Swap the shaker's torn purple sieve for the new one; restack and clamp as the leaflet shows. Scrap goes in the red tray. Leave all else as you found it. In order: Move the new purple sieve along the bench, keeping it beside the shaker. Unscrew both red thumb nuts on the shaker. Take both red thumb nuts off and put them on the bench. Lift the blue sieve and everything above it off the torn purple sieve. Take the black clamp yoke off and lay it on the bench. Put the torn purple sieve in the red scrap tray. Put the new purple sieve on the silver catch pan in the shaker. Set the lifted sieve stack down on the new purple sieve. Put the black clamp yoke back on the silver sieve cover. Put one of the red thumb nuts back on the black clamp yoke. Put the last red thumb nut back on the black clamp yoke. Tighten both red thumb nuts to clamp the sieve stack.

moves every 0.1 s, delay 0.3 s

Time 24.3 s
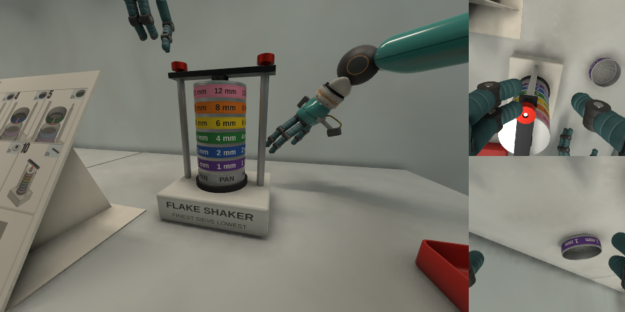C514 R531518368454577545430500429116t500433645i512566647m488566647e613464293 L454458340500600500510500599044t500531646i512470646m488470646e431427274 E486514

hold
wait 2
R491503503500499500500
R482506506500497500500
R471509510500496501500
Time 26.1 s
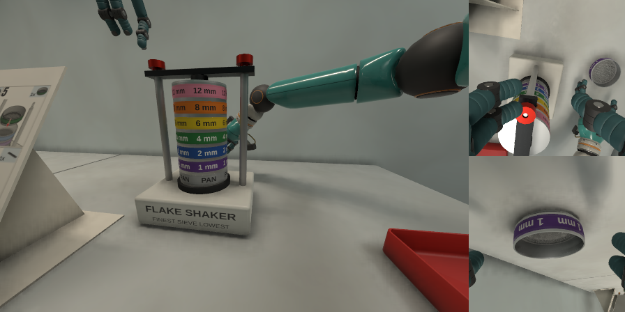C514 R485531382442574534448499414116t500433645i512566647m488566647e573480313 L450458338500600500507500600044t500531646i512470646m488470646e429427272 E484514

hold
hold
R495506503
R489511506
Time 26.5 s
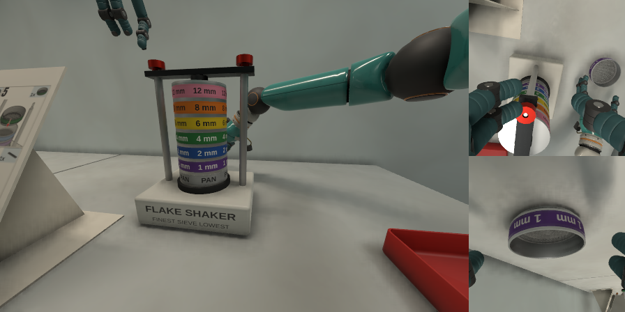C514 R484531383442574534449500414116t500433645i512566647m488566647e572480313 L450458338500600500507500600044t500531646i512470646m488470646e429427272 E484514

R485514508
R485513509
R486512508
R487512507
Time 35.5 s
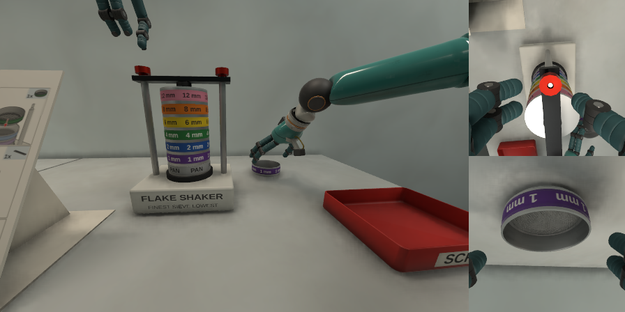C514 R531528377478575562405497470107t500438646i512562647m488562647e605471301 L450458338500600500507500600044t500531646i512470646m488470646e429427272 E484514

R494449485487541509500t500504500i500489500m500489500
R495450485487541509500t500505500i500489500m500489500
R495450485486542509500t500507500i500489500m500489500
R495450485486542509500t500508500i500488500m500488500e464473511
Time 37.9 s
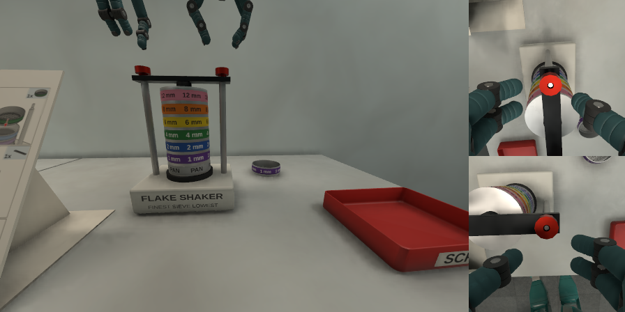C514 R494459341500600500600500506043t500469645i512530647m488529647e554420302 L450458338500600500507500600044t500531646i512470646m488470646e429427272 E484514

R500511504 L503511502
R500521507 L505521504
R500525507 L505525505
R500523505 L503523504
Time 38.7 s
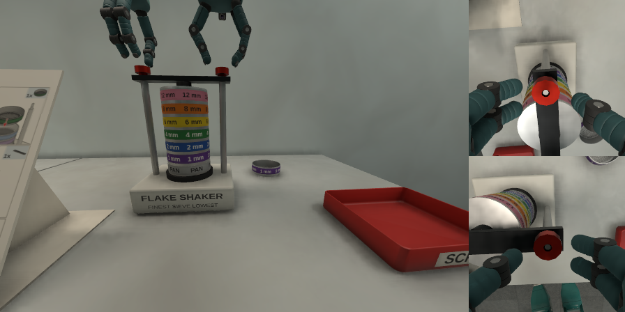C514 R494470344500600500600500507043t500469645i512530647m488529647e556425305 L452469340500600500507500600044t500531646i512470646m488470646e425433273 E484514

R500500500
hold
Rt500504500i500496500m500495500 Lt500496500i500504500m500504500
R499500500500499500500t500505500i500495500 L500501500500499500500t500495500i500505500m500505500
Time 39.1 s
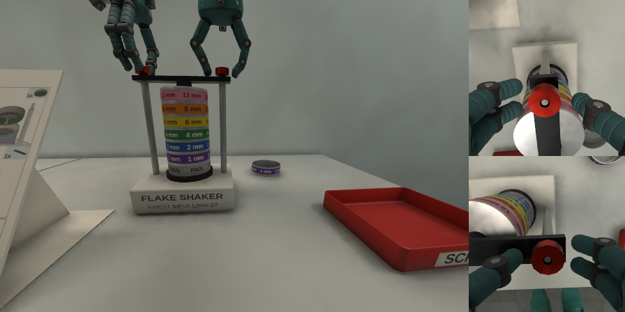C514 R494473344500600500600500507043t500469645i512530647m488529647e557426305 L452472340500600500507500600044t500531646i512470646m488470646e424434273 E484514

R499500499t500505500i500495500m500495500 Lt500495500
R500500499500499500500t500505500i500495500m500495500 L500501500500498500500t500495500i500505500m500505500
R500500500500498500500t500505500i500495500m500495500 Lt500495500i500505500m500505500
R500500500500498500500t500505500i500495500m500495500 L500500500500499500500t500495500i500505500m500505500
R500501500500498500500t500505500i500495500m500495500 L500500500500498500500t500495500i500505500m500505500
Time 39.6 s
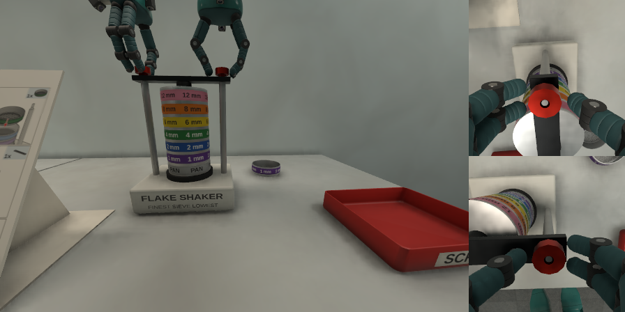C514 R494473344500600500600500508034t500474645i512525647m488525647e557426305 L452472340500600500506500600035t500526646i512475646m488475646e423434273 E484514

Rt500505500i500495500m500494500 Lt500495500i500505500m500505500
R500500500500499500500t500501500i500499500m500498500 L500500500500498500500t500499500i500505500m500499500
R500500500500498500500t500508497i500495498m500494497 Lt500496498i500502499m500503499
R500501500500496500500t500515494i500489496m500488495 L500500501500497500500t500488495i500507497m500509497
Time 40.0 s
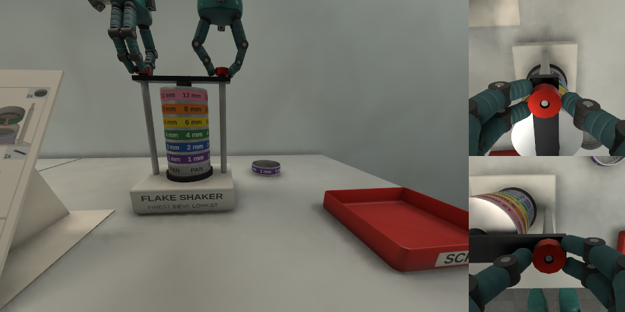C514 R494473344500600500599500510025t500479646i512521647m488520647e557426305 L452472340500600500503500600025t500521646i512480646m488479647e423434273 E484514

R500500500500488500500t500519492i500485495m500485494 L500500501500488500500t500485494i500509496m500512496
R500500500500477500500i500486495e500500500 L500500500500477500500e501496499
R500500500500463500500t500519492i500486495m500485495 L500499500499463499500i500509497
R500499500500453500500 L500499500499453499500
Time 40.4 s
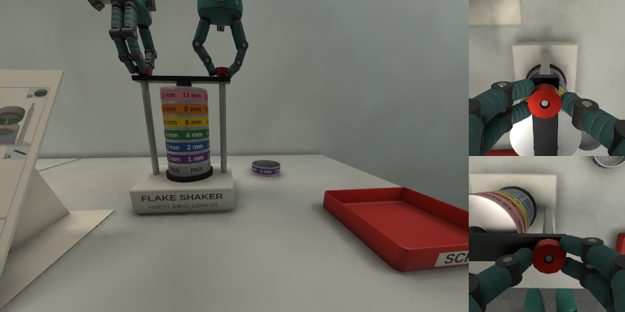C514 R494473344500600500599500516021t500481645i512519646m488519646e557426306 L452472340500600500498500600022t500519645i512481646m488480647e424434273 E484514

R500500500500448500500 L500499500499448500500i500510497e501496498
R500500500500448500500 L500499500499447500500t500486495m500512496
R501499500500447501500e502504502 L500499500499447499500t500484494i500512496m500514496e501494498
R500500500500447501500 L500499500499447499500t500483493i500513495m500514495
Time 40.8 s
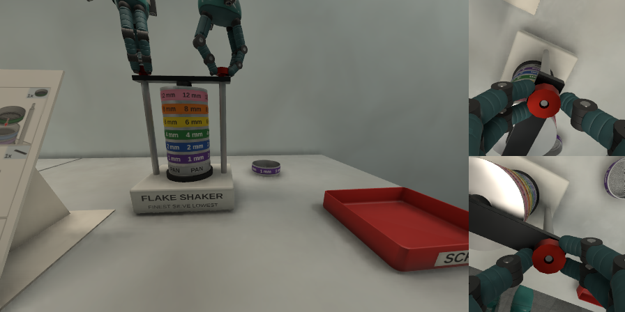C514 R494473343500600500580500560020t500481645i512519646m488518646e557428306 L452472340500600500451500587021t500519645i512481646m488480646e423433273 E484514

R500500500500447500500 L500499500499447499500t500482493i500514495m500515495
R500500500500446500500e500504502 L501499500499447499500e501496498
R500500500500447500500 L501499500499447499500
R500500500500446500500 L501499500499446499500e502494498
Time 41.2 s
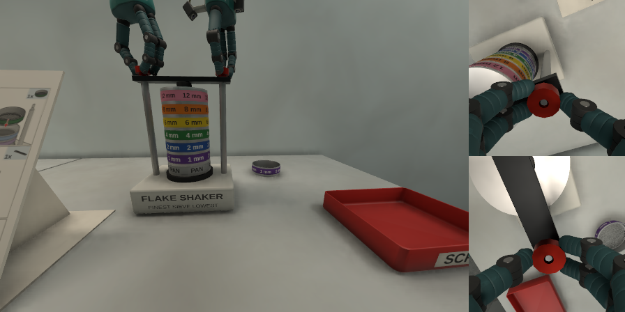C514 R494473343500600500504500600020t500481645i512519646m488518646e557431308 L452473339500600500401500517021t500519645i512481646m488480646e423431272 E484514

R500500500500447500500 L501499501499447499500
R500500500500447500500e500505502 L501499501499447499500
R500500501500447500500 L501499501499447499500
R500500501500446500500 L501499501500447499500e502492497
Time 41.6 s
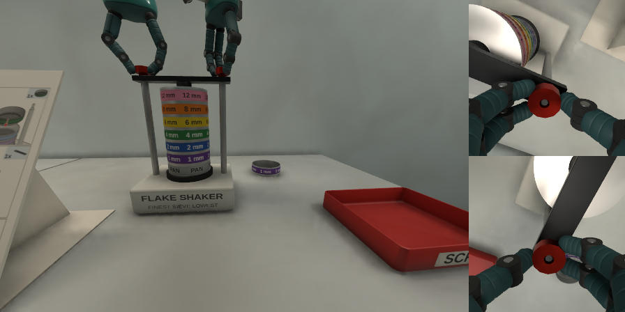C514 R495473344500600500432500573020t500481645i512518646m488518646e558433309 L452472339500600499418500442020t500519645i512482646m488481646e424429271 E484514

R500500500499446500500 L501499501500447499500
R500500500500447500500e498503502 L501499501499447499500
R500500500500447500500 L501499501499446499500
R500500500500447500500 L501499501499447500500
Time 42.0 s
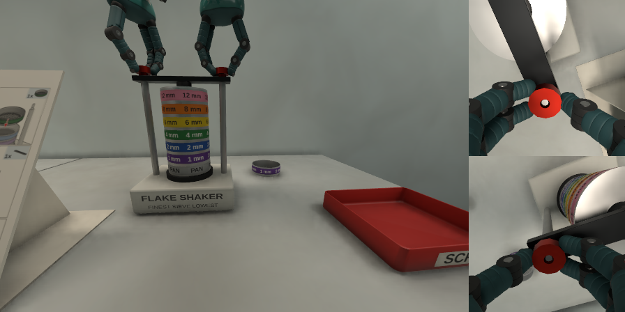C514 R495473344500600500400500503020t500481645i512519646m488518646e557436310 L452473339500600500483500401020t500519645i512482646m488481646e425426270 E484514

R500500500500447500500e498502501 L501499501499447499500e506494499
R499500500500447500500e500494498 L501499502500447499500
R500500500500447500500 L501499501500447499500
R500500500500447500500e499500501 L501499501499447499500
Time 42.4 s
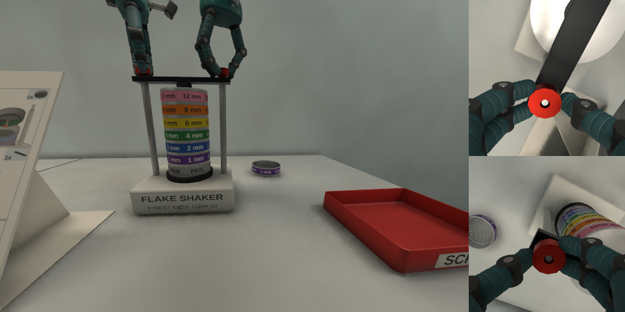C514 R495473344500600500428500431020t500481645i512518646m488518646e557437310 L453473339500600499559500419020t500519645i512482646m488481646e427425270 E484514

R500500500500447500500 L501499502499447499500
R500500500501447500500 L501499502499447499500
R499500500501447500500e499502501 L501499501499447499500e507494498
R500500500500450500500 L501499501499450499500
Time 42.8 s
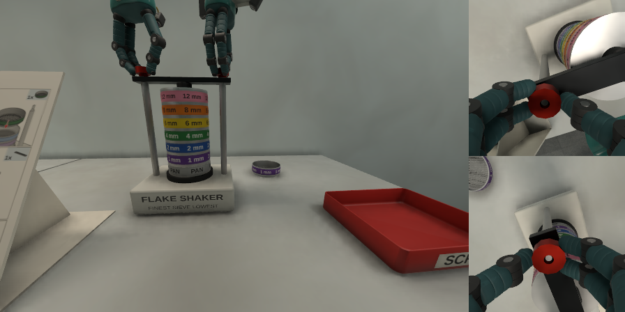C514 R494473344500600499498499400020t500481645i512518646m488518646e556437310 L453473339500600500599500485020t500519645i512482646m488481646e428423269 E484514

R500500500500469500500 L502499501500469500500
R500500500500488500500
hold
hold
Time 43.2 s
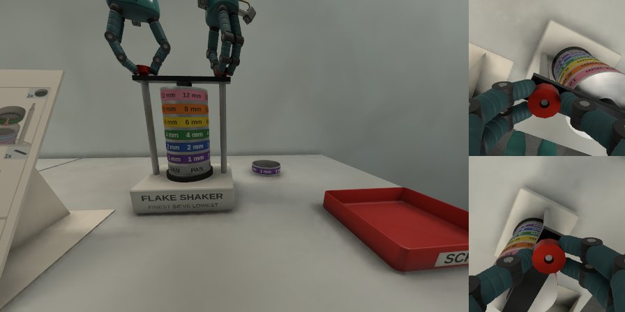C514 R494473344500600500565500424020t500481645i512518646m488518646e556438311 L452473340500600500583500555020t500519645i512482646m488481646e431421268 E484514

R500500500500501500500t500514494i500489496m500489496 Lt500487495i500511496m500512496
R500500500500503500500t500505498i500496499m500496499 L501499501500504500500t500496499i500504499m500504499
R501500501500512500500t500499500i500501500m500501500 L501499501500513500500t500501500i500499500m500499500
R501500501500523500500t500498500i500502500m500502500 L501499500501524500500t500502500i500498500m500498500
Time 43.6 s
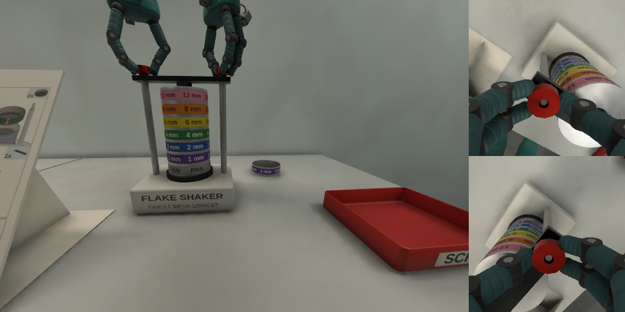C514 R494473344500600500569500427020t500481645i512519646m488518646e556438311 L453473340499600500581500559020t500518645i512481646m488480646e431421268 E484514

R501500501500538500500t500497500i500503500m500503500e502495498 L501500500501538500500t500504500i500498500m500497500e496501499
R501500500500548500500t500497500i500504500m500503500 L500501500501549501500t500504500i500497500m500497500
R501500500500552500500 L500501499501552501500
R500501500500553500500m500503500 L499500499501553501500i500499500
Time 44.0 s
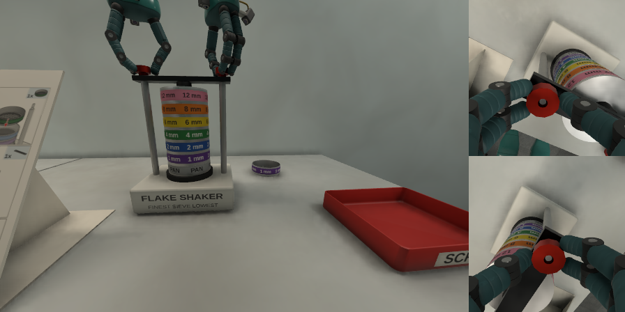C514 R494473344500600500548500412025t500478645i512521646m488521647e556437311 L453472340500600501593500536025t500520645i512478647m488478647e430421269 E484514

R500500500500553500500t500499500m500502500e502494498 L499500499501553501500t500502500e495504501
R501500500500554500500t500499500 L499500499501554501500
R502499499500554500500t500499500 L499500499501553501500i500499500
R501500499500554500500e501495498 L499500499500553501500t500501500e497505501
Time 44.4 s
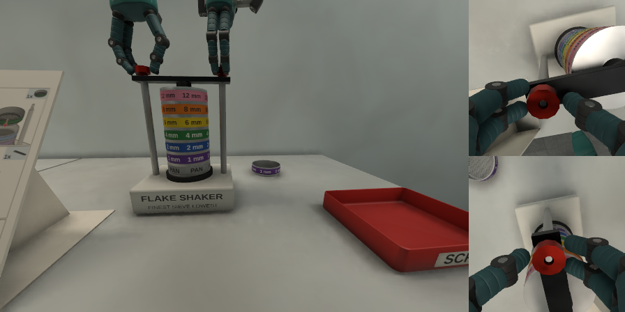C514 R494473344500600500473500404031t500476645i512524646m488524647e557436310 L453472339500600501592500460031t500524645i512476647m488475647e427424269 E484514

R500500500500553500500 L499501500500553501500
R500500499499553500500 L500500500501554501500
R500500499499554500500e501493497 L499501500501554500500e497504501
R500500500500554500500 L499500500501553500500
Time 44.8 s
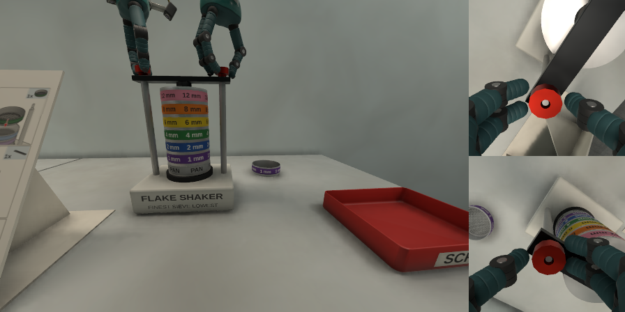C514 R495473344500600500412500452032t500475645i512524646m488524647e557434309 L452472339500600500536500407033t500525646i512475647m488475647e426426270 E484514

R500499499500554500500 L499499500501554501500
R500501499500554500500 L499501500501554501500
R499500499500554500500e500493497 L499500501501554501500e500503501
R499500499500554500500 L499500501501554501500
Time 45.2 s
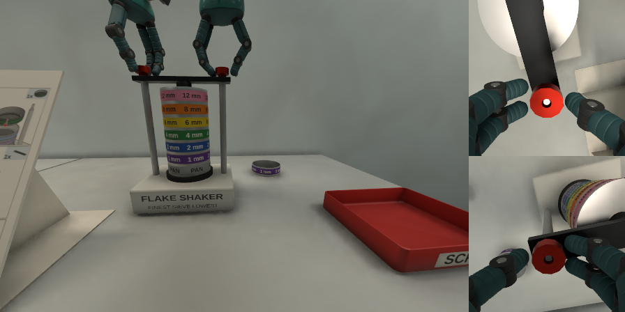C514 R495473344500600500404500529032t500475645i512524646m488524647e558432308 L452473339500600500458500409033t500525646i512475647m488475647e424428271 E484514

R500499500500553500500 L500500500501553501500
R500500500500554500500e499493497 L500501500501553501500
R499500500500553500500 L500500501501553500500
R499500500500554500500 L500500501501554500500e501502501
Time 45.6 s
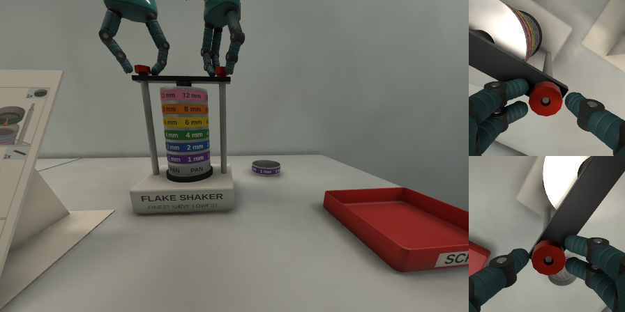C514 R494473343500600500455500589032t500475645i512524646m488524647e558429307 L452472339500600500406500467033t500525646i512475647m488475647e424430272 E484514

R499501500500554500500e498492496 L500501501501554501500
R499500500500553500500 L500500501502553501500
R499498500500554500500 L501499500502554501500
R499501501500554500500 L500502500501554501500
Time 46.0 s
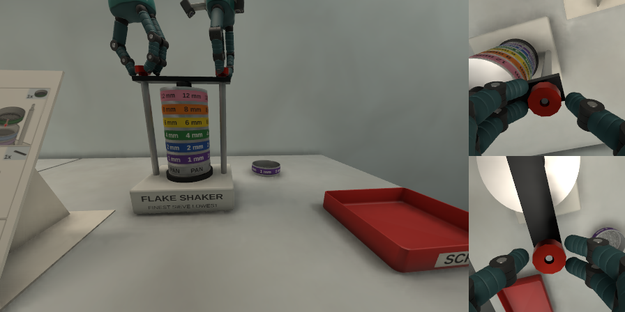C514 R494473343500600500532500595032t500475645i512524646m488524647e557426306 L452472340500600500410500544033t500525646i512475647m488475647e424431273 E484514

R500500502500554500500e497491495 L501500501501554501500
R500500501500550500500 L501500500501550501500
R500500500500531500500 L500500499500531500500
L500499500500512500500
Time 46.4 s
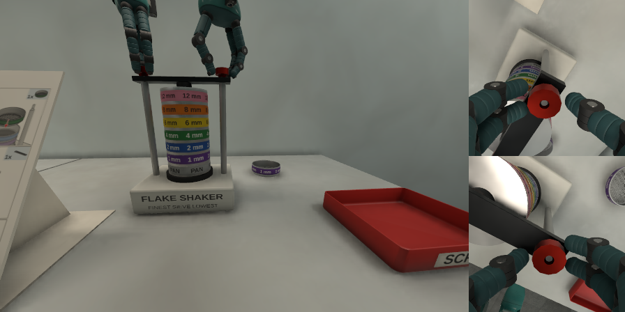C514 R494473344500600500590500543032t500475645i512524646m488524647e556423304 L452473340500600500470500595033t500525646i512475647m488475647e424434273 E484514

hold
R501500500500500500500 L500500500
hold
hold
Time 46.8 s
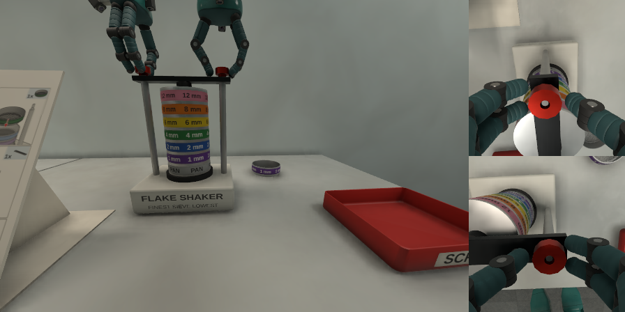C514 R494473344500600500600500507032t500475645i512524646m488524647e556422303 L452472340500600500507500600033t500525646i512475647m488475647e424434274 E484514

R499500500500499500500t500504500i500496500m500495500 L500500500500499500500t500496500i500505500m500505500
Rt500505500i500495500 L500500500500498500500t500495500i500506500m500506500
R500500500500498500500m500495500 Lt500495500m500506500
Rt500505500i500495500m500494500 L500500500500498500500t500495500i500506500m500506500
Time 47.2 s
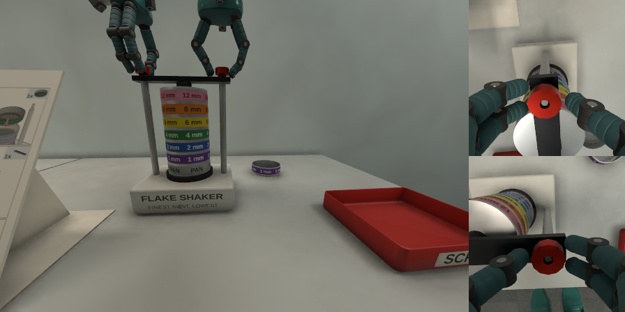C514 R494473344500600500600500507032t500475645i512524646m488524647e556422303 L452472340500600500507500600033t500525646i512475647m488475647e423434274 E484514

R500500500500498500500t500503499i500498499m500497499 Lt500498500i500506500m500501500
R500500500500497500500t500510496i500493497m500492497 L500500501500497500500t500496499i500504499m500504499e501497500
R500500500500488500500t500517493i500488495m500487495 L500500501500488500500t500489495i500508496m500510496e501497498
R500500500500477500500t500519492i500486495m500486494 L500500500500477499500t500486494i500510495m500512495
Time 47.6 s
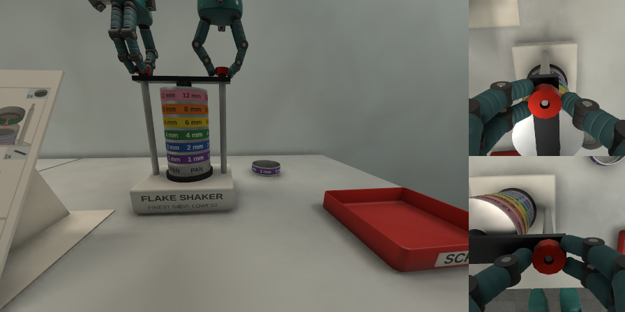C514 R494473344500600500600500509023t500479646i512520647m488520647e556422303 L452472340500600500504500600023t500521646i512481647m488480648e423434274 E484514

R500499500500463500500m500485495 L499500500499463499500t500486494i500511495m500513495
R500499500500452500500e501504502 L499499500499452499500t500486494i500511496e502495499
R501499500500448500500 L499499500499448500500t500486494i500512496m500513495
R501499500500447500500 L499499500499446500500t500484494i500514496m500515495
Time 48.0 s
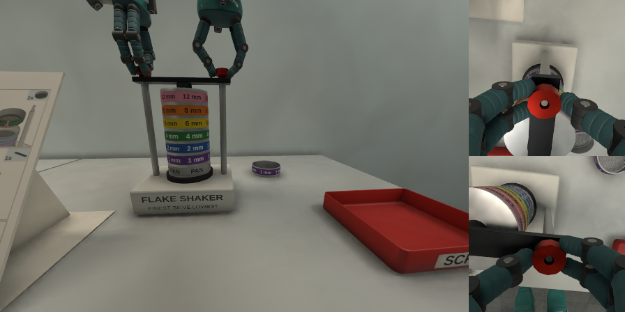C514 R494474344500600500594500533020t500481645i512518646m488518646e556424304 L452473340500600500480500598021t500519645i512482646m488481647e423434273 E484514

R501499500500447501500 L500499500499447499500t500483493i500515495m500516494e500496498
R501499500500446501500 L500499500499446499500
R501499500500446500500 L500499500499446499500e501494497
R501499501500446500500e500504502 L500500500499447499500
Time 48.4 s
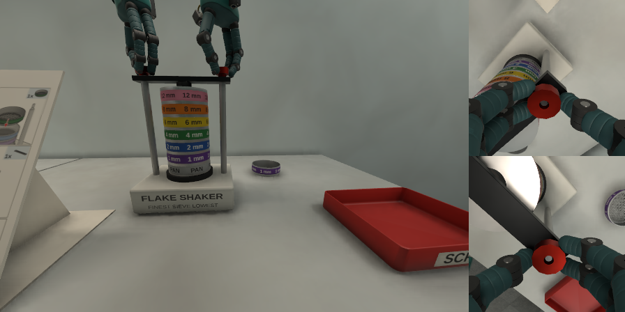C514 R494473343501600500553500585020t500481645i512518646m488518646e557425305 L452473340499600500423500564020t500519645i512482646m488481647e424432273 E484514

R501499501500447500500 L500499500499447499500
R501499501500447500500 L500499500499446499500
R501499501500447500500 L500500500499447499500
R501499501500447500500e500503502 L500499500499447499500e503494499
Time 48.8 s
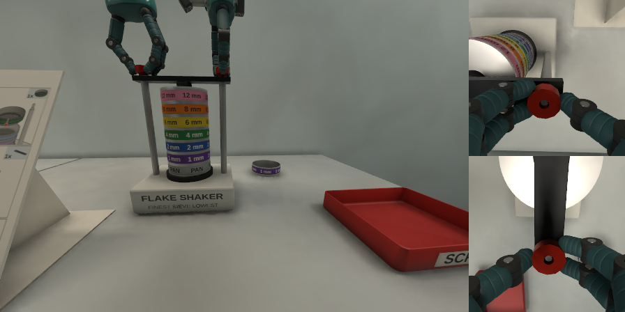C514 R494473343500600500476500597020t500481645i512518646m488518646e558428307 L452473339500600500401500490020t500518645i512482647m488481647e424430272 E484514

R501499501500446500500 L500499501499446499500
R501498501500446500500 L500499501499446500500
R501498501500446500500e499504502 L500499501499446499500e502494497
R500498501500447500500 L500500501499447499500
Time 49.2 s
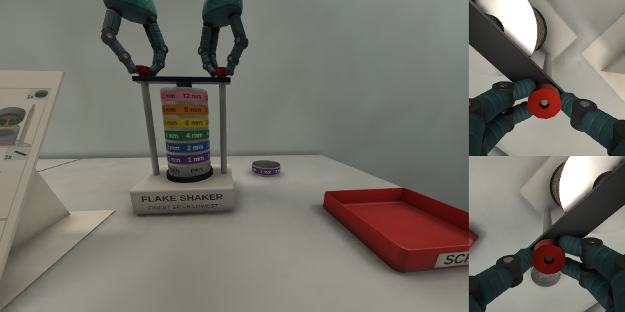C514 R495473344500600500414500552020t500481645i512518646m488518647e558431308 L452473339500600500437500422020t500519645i512482647m488481647e424429271 E484514

R500499501500447500500 L500499501499446499500
R500499501500447500500e499503501 L500499501499446500500e504495497
R500498501500446500500 L500500501500447500500
R500498501500446500500 L500500501500447499500e503493497
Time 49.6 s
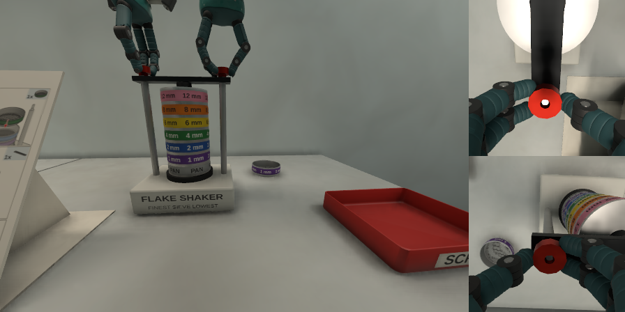C514 R495473344500600500403500475020t500481645i512519646m488519647e558434309 L452473339500600500512500401020t500519645i512482647m488482646e425427270 E484514

R500498501500446500500 L500499501499446499500
R500498501501447500500e499502501 L500500501499446499500
R500498501501447500500 L500500501499447499500
R500498500501447500500m500484494 L500500501499447499500e506494498
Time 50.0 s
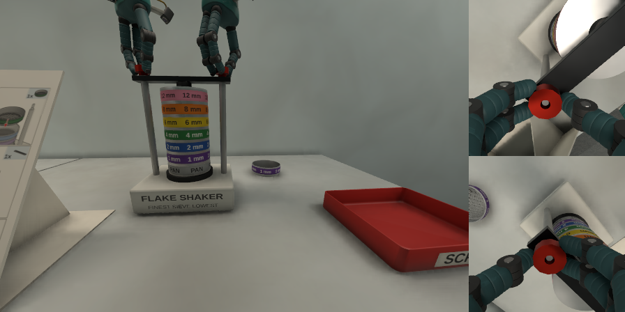C514 R494473344500600499460499409020t500482645i512519646m488519647e557436310 L452473339500600500585500447020t500519645i512483646m488482646e427423269 E484514

R500498500500446500500 L500500501499446499500
R501498501500450500500e500501500 L500500501499451499500
R501498501500468500500 L500500501499469500500
L500500501500489500500
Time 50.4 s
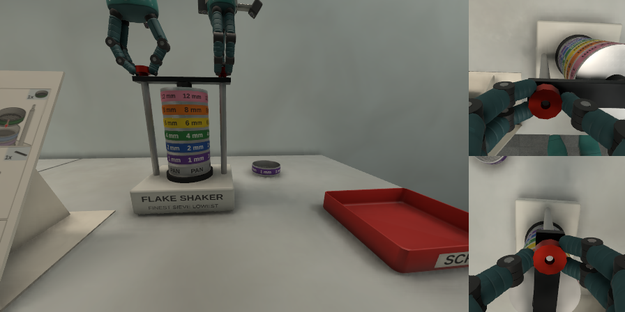C514 R494473344500600500536500407020t500482645i512519646m488519647e556438311 L452473339500600500597500524020t500519645i512483646m488482646e429421268 E484514

hold
R501498501501500500500
L501500501500500500500
hold
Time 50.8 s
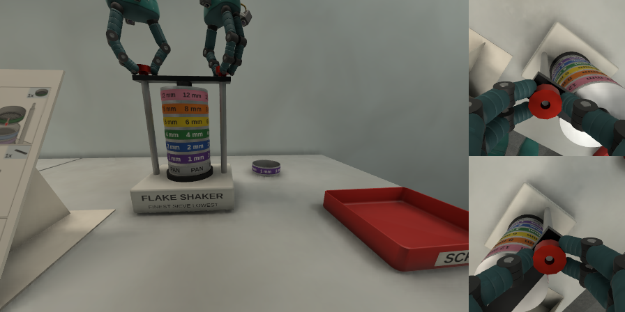C514 R494472344500600499568499427020t500481645i512519646m488519647e556438311 L452473339500600500582500558020t500519645i512483646m488482646e430421268 E484514

Rt500513495i500490497m500488495 Lt500486495i500510496m500511497
R501498501500501500500t500504499i500497499m500496499 L501500501500501500500t500495499i500504499m500504499
R501498501500504500500t500499500i500501500m500501500 L501500500500504500500t500501500i500499500m500499500
R501498501500513500500t500498500i500502500m500502500 L500500500501513500500t500502500i500498500m500498500
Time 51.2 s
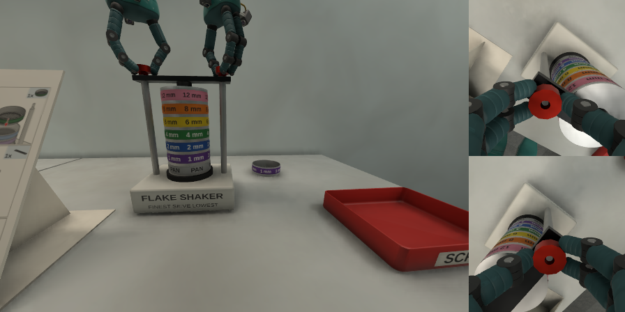C514 R494473344500600500569500428020t500481645i512519646m488519647e556438311 L452473339500600500581500559020t500519645i512483646m488482646e430421268 E484514

R501499501500524500500t500497500i500503500m500503500 L500500500501524500500t500503500i500497500m500497500
R501500500500537500500t500497500i500504500m500503500e503490496 L501500500501537501500t500504500i500497500m500497500e498502502
R501501500500548500500i500502500 L500500500500547501500t500503500m500497500
R501500500500553500500i500501500m500502500e502490496 L500500499501552501500t500501500e495504502
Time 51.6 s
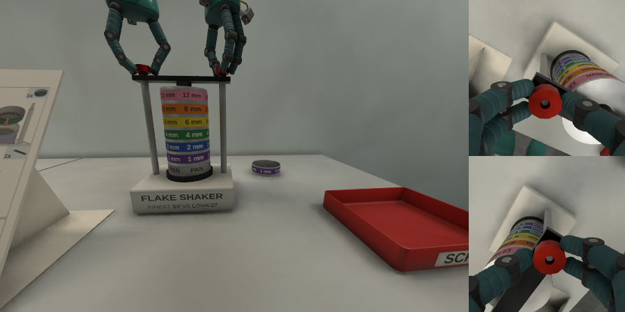C514 R494472345500600500554500416026t500479645i512521646m488523647e556437311 L452472339500600501591500542025t500522645i512480647m488479647e429421268 E484514

R500501500500553500500t500499500i500501500m500501499 L499501499501554500500i500498500
R500499500500553500500t500498500 L500500499501554501500t500501500e496503501
R501501499500554500500 L499500499501553501500
R501500499500554500500i500501500e501495498 L500499499501553501500
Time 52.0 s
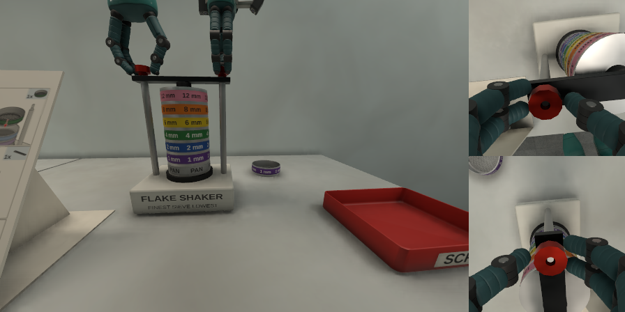C514 R495472345500600500483500401030t500476645i512523646m488525647e557433309 L452473339500600500595500469030t500524645i512477647m488476647e427424269 E484514

R500500499500554500500 L499500499501554501500i500499500
R500500499500554500500e501493497 L499500500501554501500e498504501
R500500499500553500500 L499499500501553501500
R500500499499554500500 L500500499501554501500
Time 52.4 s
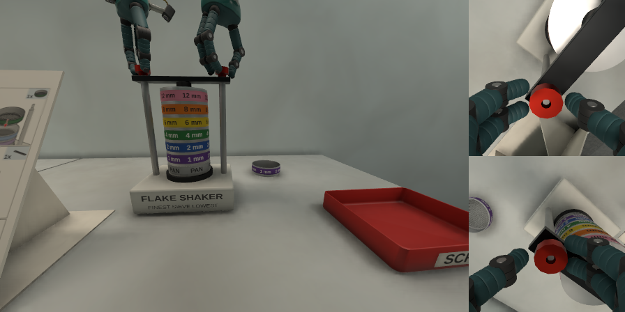C514 R495472344500600500423500436033t500475645i512524646m488525647e557432308 L452473339500600500553500415032t500525645i512476647m488476647e425425270 E484514

R500500499499553500500e500494497 L499501500501553501500e498504502
R500500499500554500500 L499500501501553501500
R500500499501554500500 L499499500501554501500
R499500499500554500500e500493496 L499501500501554501500
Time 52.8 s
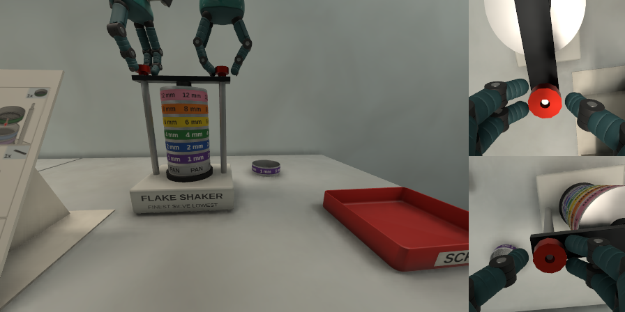C514 R495472344500600500400500510033t500475645i512524646m488525647e557430307 L452472339500600500477500403033t500525645i512475647m488476647e424427270 E484514

R499500500500554500500 L499500501501554501500
R499500500500553500500 L500500501501553501500e501503502
R499501499500553500500 L500501501501553501500
R499500499500554500500e499492495 L501499501501554501500
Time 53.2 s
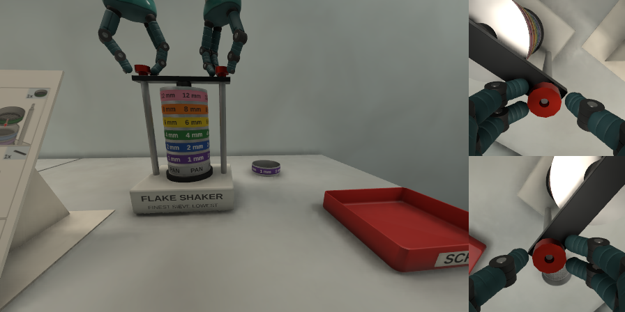C514 R495473344500600500438500579033t500475645i512524646m488525647e557427306 L452473339500600500414500449033t500525645i512475647m488476647e423429271 E484514

R499501500500554500500 L500500501501554501500
R499499500500553500500 L500500500501553501500e500502501
R499499500500553500500 L501500500501553501500
R499500500500554500500 L501500500501554501500
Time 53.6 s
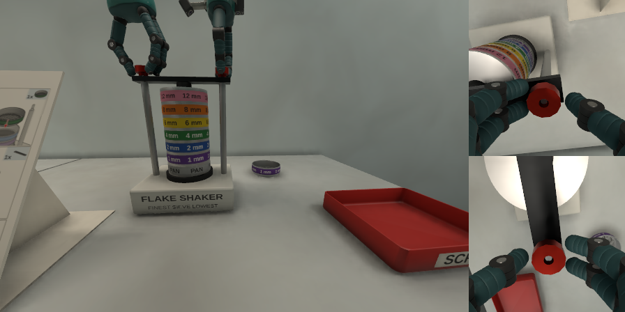C514 R494473343500600500523500597033t500475645i512524646m488525647e556423304 L452472340500600500406500535033t500525645i512475647m488476647e423432272 E484514

R500501501500555500500 L501501501501554500500e502503503
R500500501500553500500 L501500501501553500500
R500500501500550500500e497492495 L501499500501550501500
R500499501500532500500 L500499500501532501500
